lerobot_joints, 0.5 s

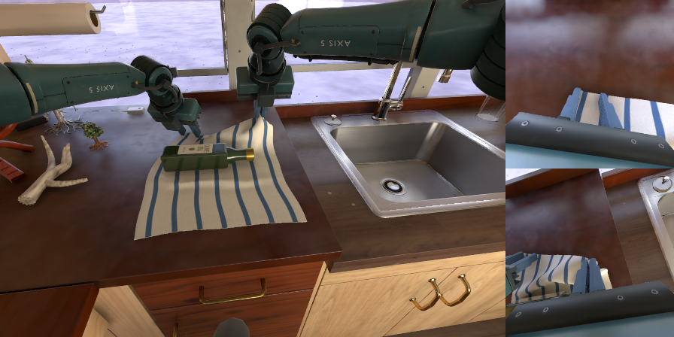R joints 115 15 -111 72 -88 67 -123, 632 -64 1085, 50 1 -87, 2 -100 0, 2. L joints 104 19 -114 60 -81 52 -156, 691 125 1005, 48 -14 -87, -29 -96 0, 34. Torso joints 388. Base. Camera 113 -7 1328, 78 -6 -63, -8 -100 0
{"right_j1.pos": 114.5, "right_j2.pos": 14.9, "right_j3.pos": -110.9, "right_j4.pos": 72.4, "right_j5.pos": -87.9, "right_j6.pos": 66.5, "right_j7.pos": -123.2, "right_grip.pos": 2, "left_j1.pos": 104.1, "left_j2.pos": 19.3, "left_j3.pos": -114.5, "left_j4.pos": 60.2, "left_j5.pos": -80.6, "left_j6.pos": 52.2, "left_j7.pos": -155.6, "left_grip.pos": 31, "t1.pos": 388.2, "forward.pos": 0.0, "left.pos": 0.0, "turn_left.pos": 0.0}

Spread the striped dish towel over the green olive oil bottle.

{"right_j1.pos": 114.5, "right_j2.pos": 14.8, "right_j3.pos": -110.9, "right_j4.pos": 72.0, "right_j5.pos": -87.8, "right_j6.pos": 66.6, "right_j7.pos": -123.5, "right_grip.pos": 0, "left_j1.pos": 103.8, "left_j2.pos": 18.1, "left_j3.pos": -114.7, "left_j4.pos": 59.8, "left_j5.pos": -80.7, "left_j6.pos": 52.9, "left_j7.pos": -155.2, "left_grip.pos": 10, "t1.pos": 387.8, "forward.pos": -0.2, "left.pos": 0.0, "turn_left.pos": 0.0}
